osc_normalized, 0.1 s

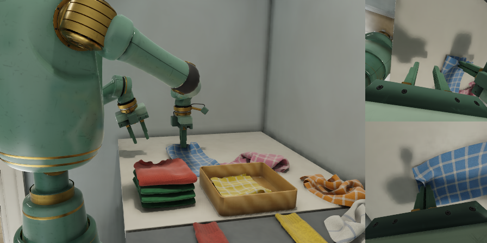R 498 9 833, 2 -1 -100, -38 -93 0, 3. L 344 68 870, 33 -3 -94, 86 -39 32, 36. Base. Camera -233 -977 1222, 58 78 -24, 81 -59 1

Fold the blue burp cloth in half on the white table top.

[-0.015, 0.014, 0.001, 0.000, 0.000, 0.000, 0.91, 0.000, 0.000, 0.000, 0.000, 0.000, 0.000, 0.34, 0.000, 0.000, 0.000]
